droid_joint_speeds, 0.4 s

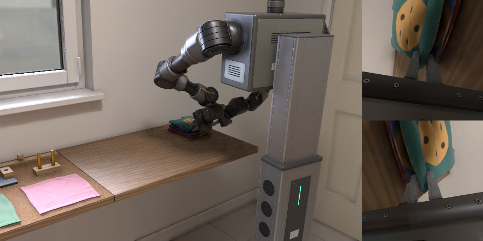R joints 57 23 -123 99 28 -55 -4, 516 -59 62, 73 33 -60, 61 11 79, 18. L joints 62 5 -119 95 -54 -84 89, 494 55 62, 80 0 -61, -60 -11 -79, 14. Torso joints 855. Base. Camera -1065 1072 697, 81 -49 -31, -51 -86 3

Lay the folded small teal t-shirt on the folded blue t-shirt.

[0.01, 0.01, 0.02, 0.01, -0.04, 0.00, 0.02, 0.72, 0.01, 0.01, 0.03, 0.00, -0.01, 0.01, -0.01, 0.78, 0.000, 0.000, 0.000, 0.000]
